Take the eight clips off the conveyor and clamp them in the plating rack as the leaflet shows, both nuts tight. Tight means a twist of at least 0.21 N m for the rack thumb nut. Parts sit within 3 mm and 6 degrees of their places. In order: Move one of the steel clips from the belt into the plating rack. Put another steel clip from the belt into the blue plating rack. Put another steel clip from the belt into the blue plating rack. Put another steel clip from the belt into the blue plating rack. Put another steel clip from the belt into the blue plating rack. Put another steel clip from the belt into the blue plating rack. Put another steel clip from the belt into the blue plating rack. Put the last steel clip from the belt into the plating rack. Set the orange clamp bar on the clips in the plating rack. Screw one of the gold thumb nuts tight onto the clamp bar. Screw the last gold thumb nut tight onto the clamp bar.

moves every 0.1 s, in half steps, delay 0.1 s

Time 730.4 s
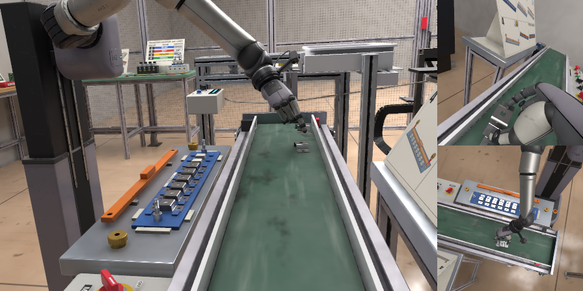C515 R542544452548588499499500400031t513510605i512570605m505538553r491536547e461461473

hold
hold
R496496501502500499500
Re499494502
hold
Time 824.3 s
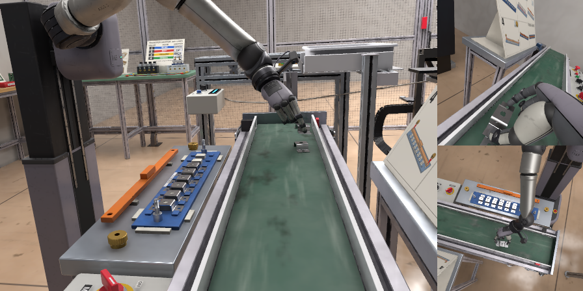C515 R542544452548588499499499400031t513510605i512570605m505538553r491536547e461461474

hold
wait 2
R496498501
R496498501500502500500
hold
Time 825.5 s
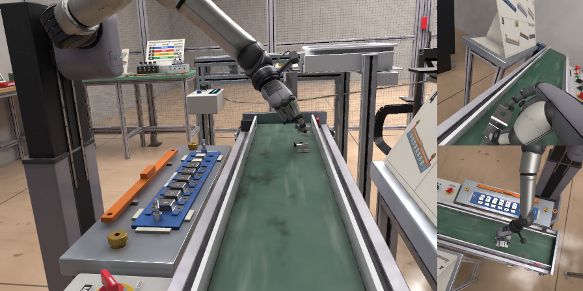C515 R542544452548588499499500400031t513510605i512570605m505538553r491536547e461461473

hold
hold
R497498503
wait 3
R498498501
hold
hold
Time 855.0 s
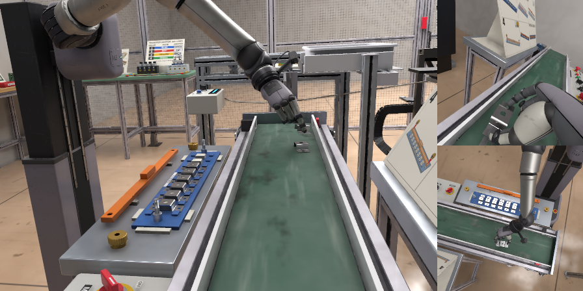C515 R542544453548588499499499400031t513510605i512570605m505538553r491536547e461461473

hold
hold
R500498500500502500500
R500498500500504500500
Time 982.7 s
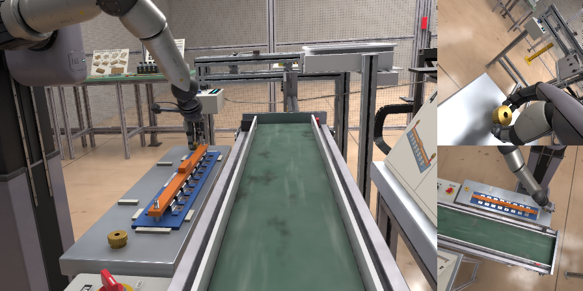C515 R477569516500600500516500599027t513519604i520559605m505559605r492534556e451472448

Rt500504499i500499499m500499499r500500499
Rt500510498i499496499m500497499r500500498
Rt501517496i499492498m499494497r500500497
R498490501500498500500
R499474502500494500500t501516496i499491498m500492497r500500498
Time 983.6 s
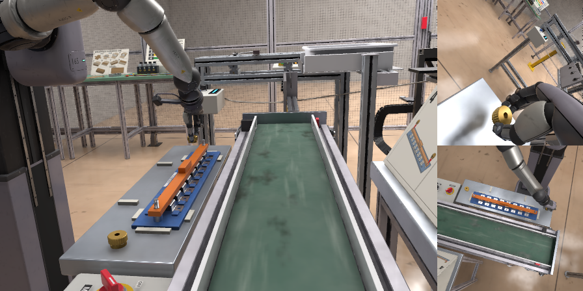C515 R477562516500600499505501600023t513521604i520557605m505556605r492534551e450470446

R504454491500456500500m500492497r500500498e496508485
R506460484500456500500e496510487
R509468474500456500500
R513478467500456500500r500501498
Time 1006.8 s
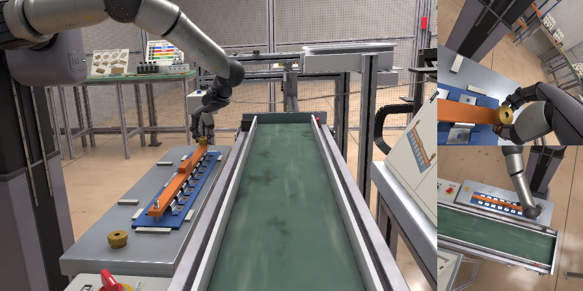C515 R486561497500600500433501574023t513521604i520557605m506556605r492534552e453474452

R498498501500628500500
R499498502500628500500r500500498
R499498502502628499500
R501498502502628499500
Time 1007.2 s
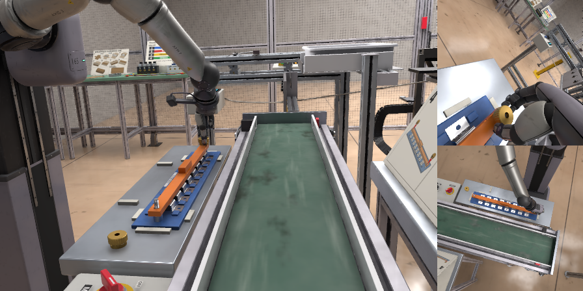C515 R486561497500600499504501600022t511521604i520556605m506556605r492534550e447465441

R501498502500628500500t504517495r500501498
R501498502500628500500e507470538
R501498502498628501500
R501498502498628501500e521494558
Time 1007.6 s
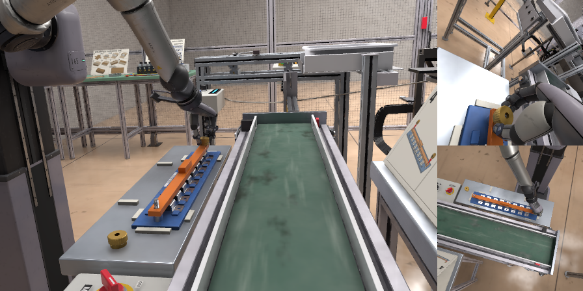C515 R486561497499600501575500566023t511521604i520556605m506556605r492535548e445458444

R501498502498628499500m499492497r500501499
R499500502498628499500
R499498502498628499500
R501498504498628501500
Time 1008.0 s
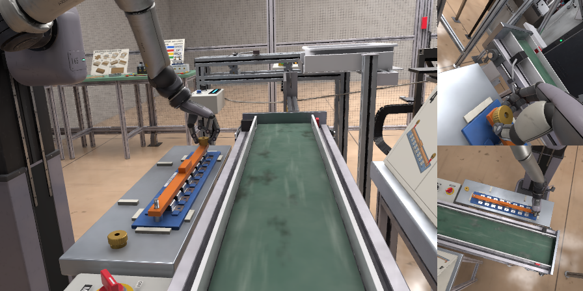C515 R486561497500600501600501492022t513521604i520556605m505556605r492536547e449457454

R501498504498628501500e522544556
R501498504500628500500
R501500504500628500500
R501500504500628500500
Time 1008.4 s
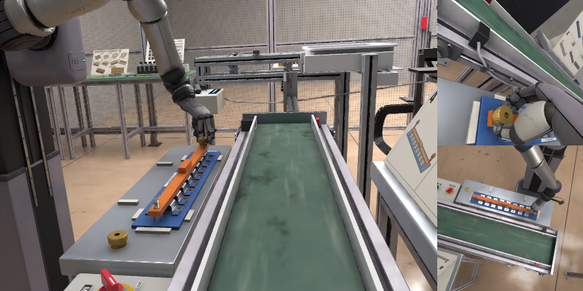C515 R486561497500600500563500422022t513521604i520556605m505555605r492536546e453464465

R501498504500628500500
R501498504500630500500
R501500502500630500500
R501500502500628500500
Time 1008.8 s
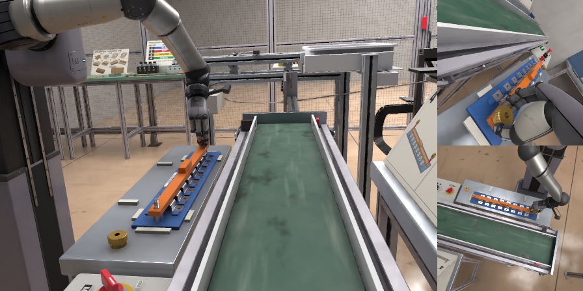C515 R486561497500600500488500401022t512521604i520556605m505556605r492536546e455474470

R501498502500628500500
R501498502500628500500
R501498502500628500500
R501500502499628498500
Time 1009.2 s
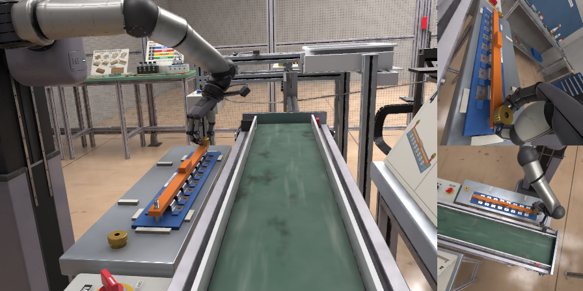C515 R486561497500600500420500441022t512521604i520557605m505556605r492536546e456483470

R501500502499628498500
R500498500500628500500
R500498500500628500500
R498498501500628500500
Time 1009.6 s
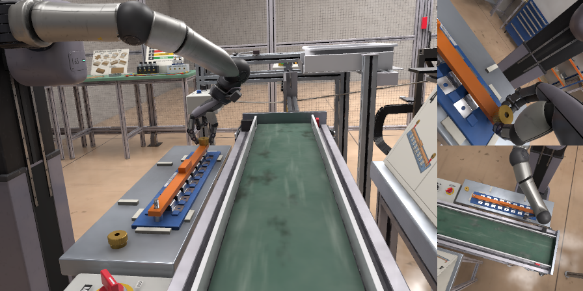C515 R486561497500600500401501517022t513522604i520557605m505556605r492536546e455486460

R498498501500628500500
R498500501500628500500
R499498502502604499500e462486417
R499498502502562499500
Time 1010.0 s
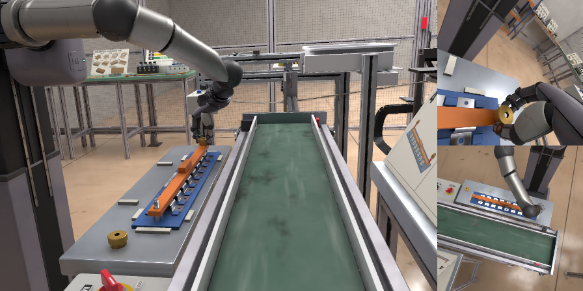C515 R486561497500600499443501582022t513522604i520557605m505556605r492536546e450483442

hold
hold
hold
R499498502499500498500
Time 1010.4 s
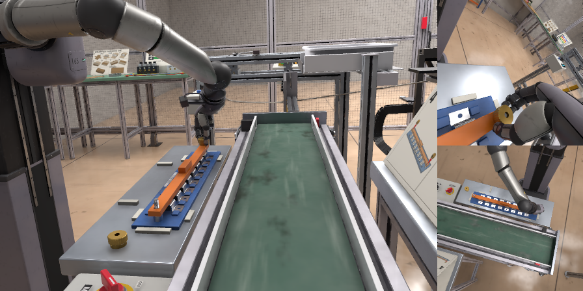C515 R486561497499600500468500595022t513521604i520557605m505556605r492536546e446482436

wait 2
Rt501517496i498491498m500493498
Rt500509498i499496499m500496499
Rt501500500i501500500m500499500
Rt500499500i500502500m500501500
Rt500497500i500503500m500503500
Rt500497500i500504500m500504500
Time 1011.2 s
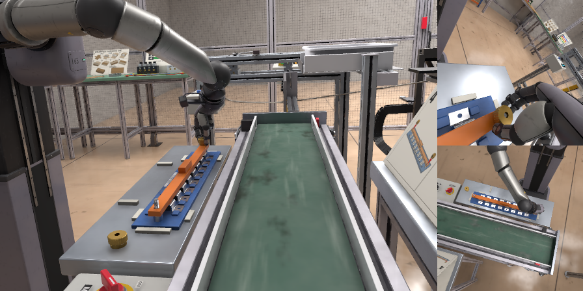C515 R486561497500600500468500595025t513520604i521558605m505557606r492536546e446482436

Rt500495500i500505500m500506500r500499502
Rt500496500r500499504
Rt500498500i499502500r500499504
Rr500499505
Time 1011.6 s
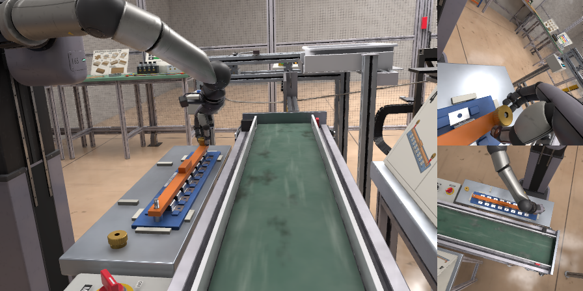C515 R486561497500600500468500595035t512516604i521563605m505562606r492535548e446482436

Rm501500500r500499505
R499500502500476500500
R499500502500434500500r500500503
R499500502500396500500
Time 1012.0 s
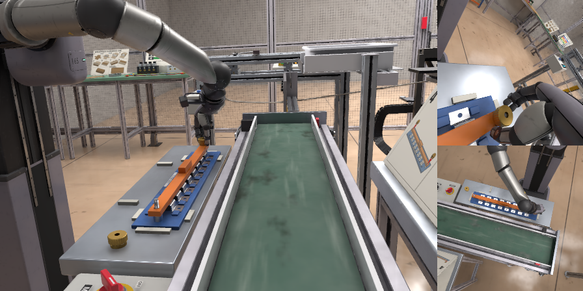C515 R486561497500600500464500593036t512515604i520564605m505563606r492534554e447482436

R499498502500378500500
R499498502500372500500
R497498503498372501500
R497496503498370501500
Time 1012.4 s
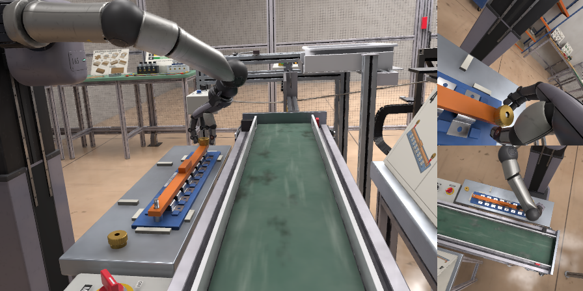C515 R486561497500600501413500549036t512515604i520564605m506563606r492534556e453487451

R499496502498370501500
R498498501499372498500
R498498501499372498500
R498498501498372499500
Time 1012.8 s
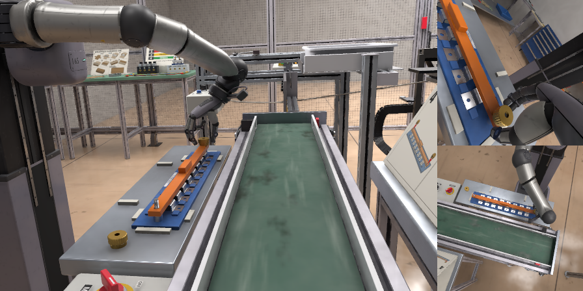C515 R486561497500600501404500471036t512515604i520564605m506563606r492534556e456487466

R498498501498372501500
R500498500498372501500
R498498501500372500500
R498498501500372500500
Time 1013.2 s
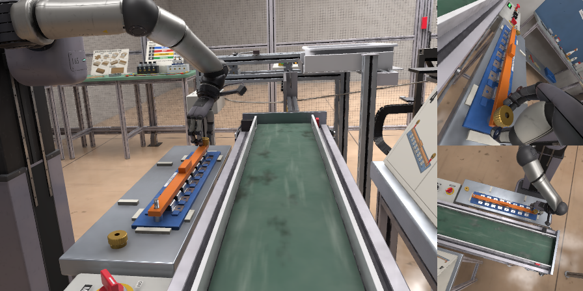C515 R486561497500600500455500411036t512515604i520564605m506563606r492534556e456480469

R498498501500372500500
R498498501500372500500
R498498501500372500500
R498498501500374500500
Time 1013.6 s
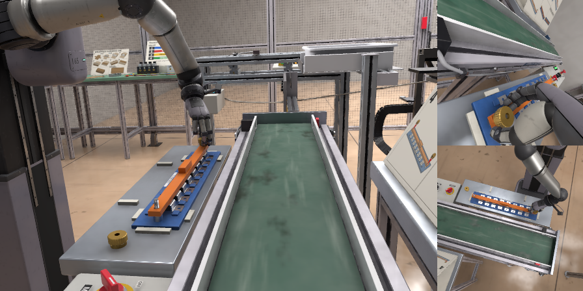C515 R486561497500600500534500406036t512515604i520564605m506563606r492534556e455471466

R499498502500374500500
R499498502500372500500
R498498501500372500500
R496498501500372500500
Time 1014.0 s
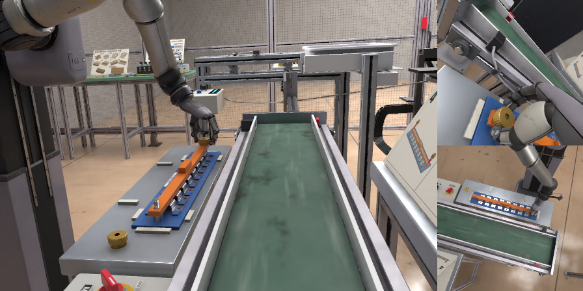C515 R487561497500600500591500459036t512515604i520564605m506563605r492534556e451462457

R498498501502374499500
R498498501502372499500
R500500500500372500500
R502500499500372500500
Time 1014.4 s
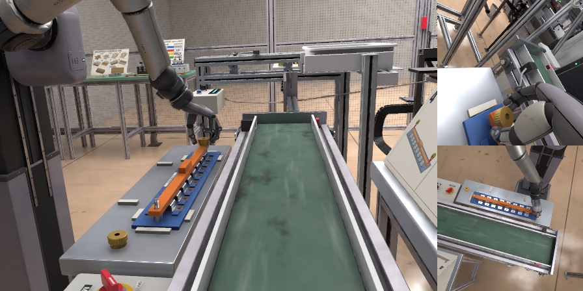C515 R486561498500600500593500537036t512515604i520564605m506563605r492534556e447458447

R502500499500374500500
R501498498500374500500
R501498498500372500500e515544502
R501498498500372500500
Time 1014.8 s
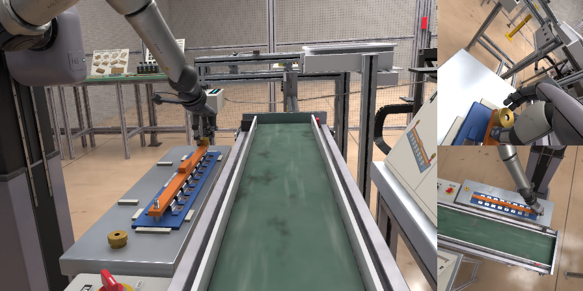C515 R486561498500600500537500593036t512515604i520564605m506563606r492534556e445461441

R501500502501372502500
R499500502501372502500
R497498503500372500500
R497498503500398500500
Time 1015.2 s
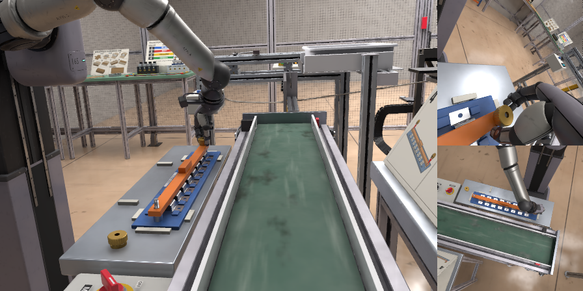C515 R486561497500600500459500591036t512515604i520564605m506563606r492534556e450471447

R497498503499440502500
hold
hold
hold
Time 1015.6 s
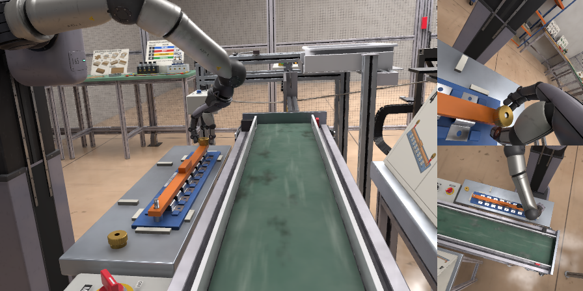C515 R486561497500600500422500563036t512515604i520564605m506563606r492534556e454476455

hold
Rt500505500i500495500m500494500
hold
Rt500505500i500495500m500494500
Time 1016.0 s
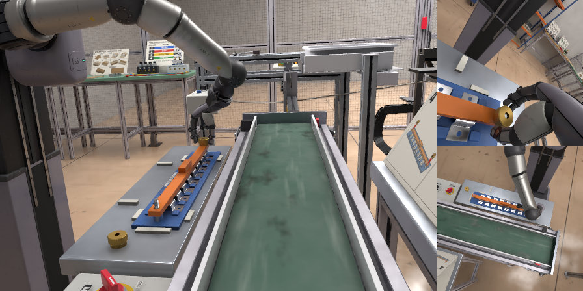C515 R486561497500600500422500563031t513517604i520561605m506561606r492534556e454476456

Rt500504500i500495500m500494500
Rt500499500i500495500m500499500
Ri500495500
Rt501507498i500498499m499495498
R500498500t502519495i499494498m499490496r500500498
Rt501519495i499492497
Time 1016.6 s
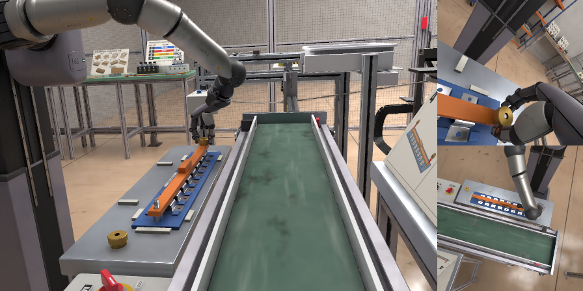C515 R486561497500600500422500563026t513518605i520556606m506557606r492534556e454476456

Rt501519495i498490497m500490496r500500497
R498498501499524498500t501520494i498489497m500489496
R499498502499568498500r500500498
R499498502499606498500r500500498
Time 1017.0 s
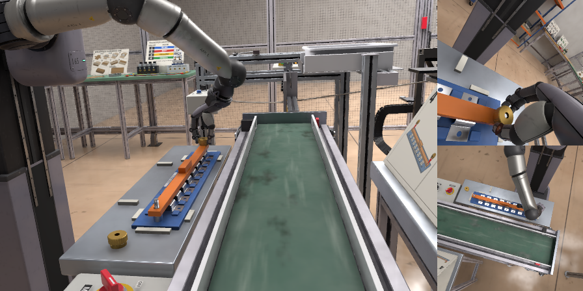C515 R486561497500600499425500566022t512521604i520556605m505556605r492534553e454475455

R501498502502624499500t502521494r500500498
R501498502502628499500t502523492i499489496m500488495r500500498
R501498502502630499500t503526491i498487496m499487495r500500498
R501498502500630500500t504528489i498486495m499486494r500500498
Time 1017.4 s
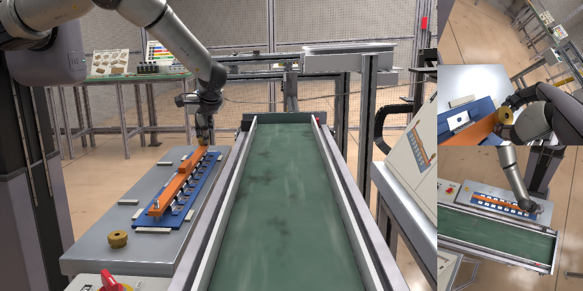C515 R486561497500600500485500599022t512521604i520555605m505555605r492534550e448468443

R501498502500630500500r500501498
R501498502500630500500e495460520
R501498502500630500500
R501498502498630501500
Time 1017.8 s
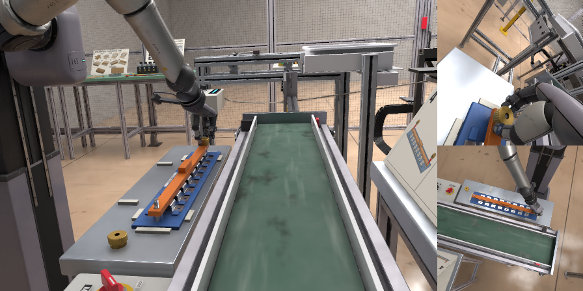C515 R486561497499600500562500578021t511521604i520555605m505555605r492535548e445459442

R501498502498630499500t504528489r500501499e522498556
R501498502498630499500
R501498502498630499500
R501498502498630501500
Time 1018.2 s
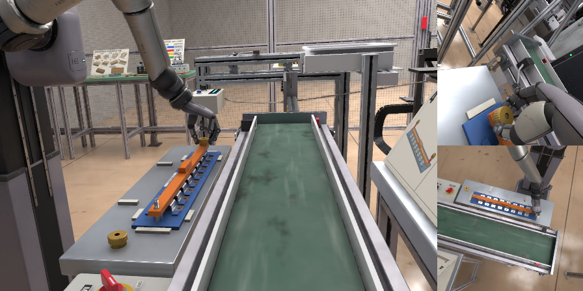C515 R486561497499600501600501508021t512521604i520555605m504555605r492536547e448458451

R499498502498630501500e524536564
R499498502500630500500
R499498502500630500500
R499498502500630500500
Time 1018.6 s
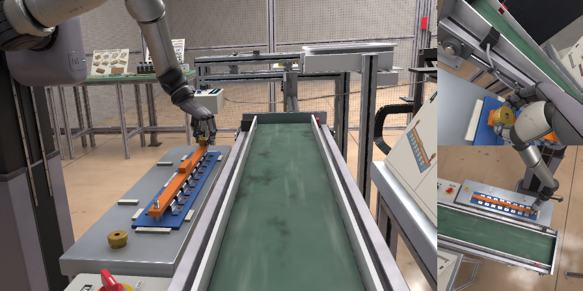C515 R486561497500600501574501433021t511521604i520555605m504555605r492536547e453464462

R499498504498630501500
R499498504498630501500
R499498504500630500500
R499498504500628500500
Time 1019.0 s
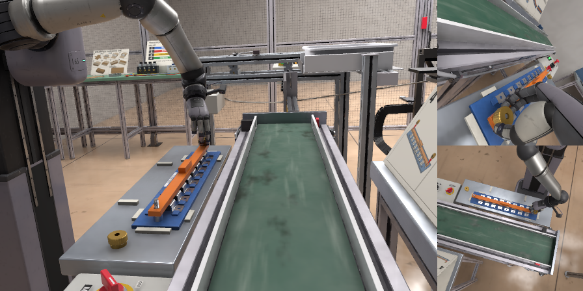C515 R486561497500600500501500400021t511521604i520555605m504555605r492536547e455473469

R499498504500628500500
R499498504500628500500
R499498504499630498500
R501498504499622498500
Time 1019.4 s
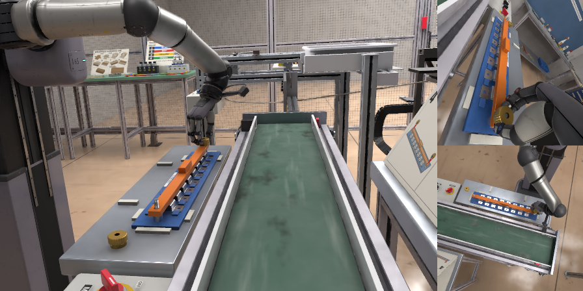C515 R486561497500600500428500430021t511522604i521556605m504556605r492536547e456483470

R501498502500608500500
R501498502502596499500
R501498504499592498500t505527490i497485495
R501498504499590498500
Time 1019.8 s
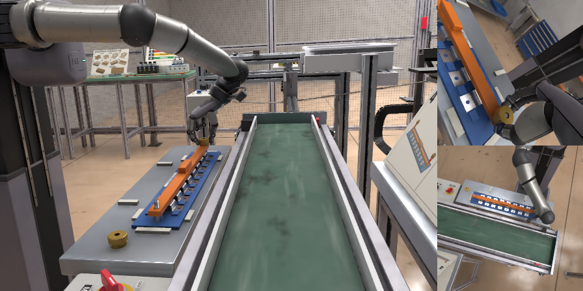C515 R486562497500600500400500493021t511522604i521556605m504556605r492536547e455487464

R501498504500590500500
R501496504502572499500
R501496504502544499500t509527490m500485493
hold
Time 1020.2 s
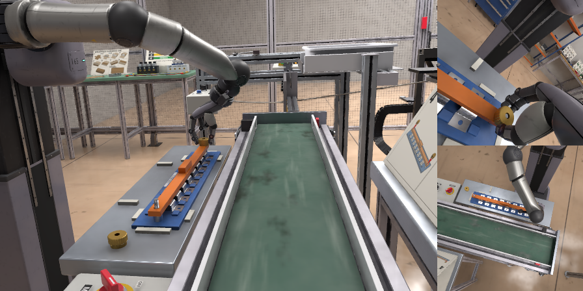C515 R486562497499600500411500545021t508522604i521555605m505556605r492536547e453487453

Rt513527489m500484493
hold
R501498504
R501498502499506498500
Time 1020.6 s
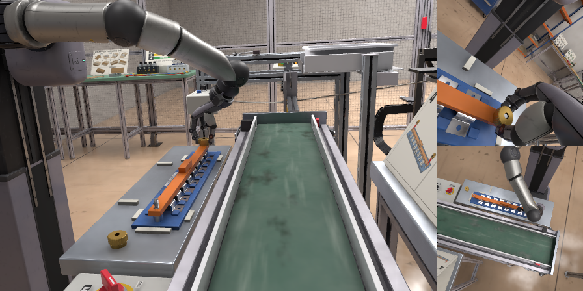C515 R486561497499600500414499552021t508522604i520555605m507556605r492536547e453486451

R501498502499518498500t512528489
R500498500499522498500
hold
hold
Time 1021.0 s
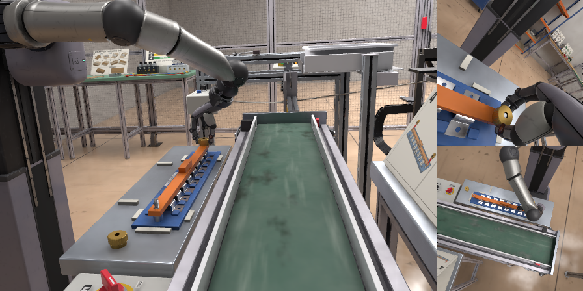C515 R487561498500600500419500558021t509522604i520555605m507555605r492536547e452486450

R498498499
Rt513528488m498487494
hold
R498498499498508501500
R498498499498518501500t513528489i497484494
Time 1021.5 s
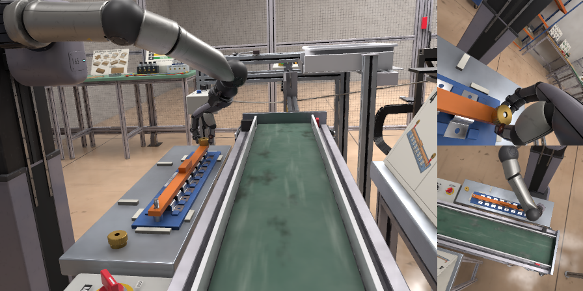C515 R487561498500600500420500560020t510522604i520556605m505553605r492536547e452486449

R497498497500522500500
hold
R497498497500508500500
Rt514528488i497483494m500489495
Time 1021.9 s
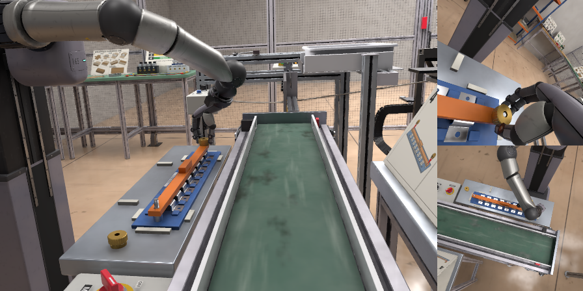C515 R487561498500600500426500567020t509522604i521556605m505553604r492536547e452485447

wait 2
R498498499
R498498501t515528488
hold
R498498501
hold
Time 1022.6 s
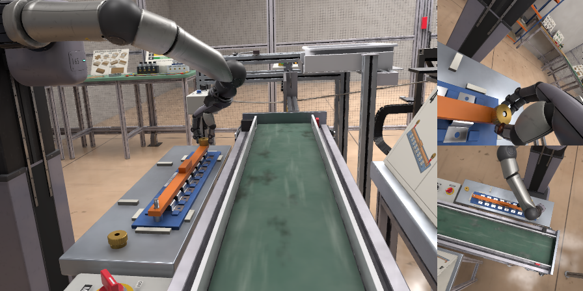C515 R487561498500600500427500568020t510522604i521556605m506553604r492536547e452486447

Ri497481492m499495498
Ri497480492m500499500
Rt507520493i497484495
Rt503507498i499494499
Rt500499500i500501500m500501500
Rt500498500i500502500m500502500
Rt501497500i500503500m500504500
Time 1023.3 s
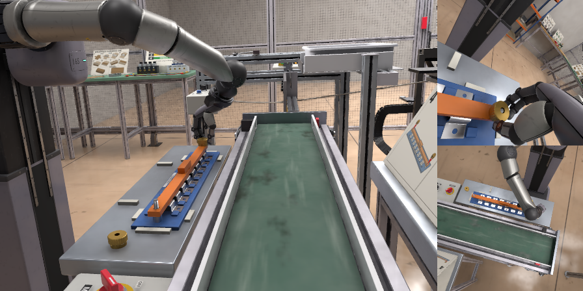C515 R487561499500600500427500569017t515523604i520558606m505547602r492536547e452486447

Rt501496500i500504500m500505500
Rt500493500i500506500m501513502r500499504
Rt499494501i500503500m501516503
Rt498497501m501516503r500499504
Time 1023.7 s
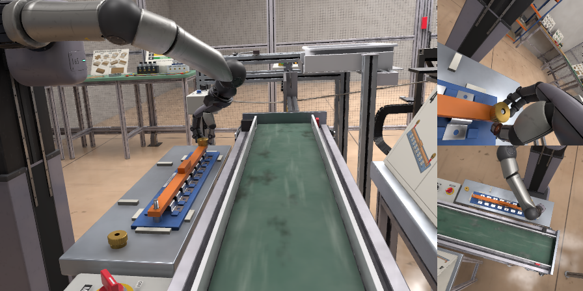C515 R487561498500600500427500569028t515518604i520563606m505553603r492536548e452485447

Rm500506501r500499505
R499498502500498500500i500499500m500499500
R496498499500486500500
R493498496499472498500
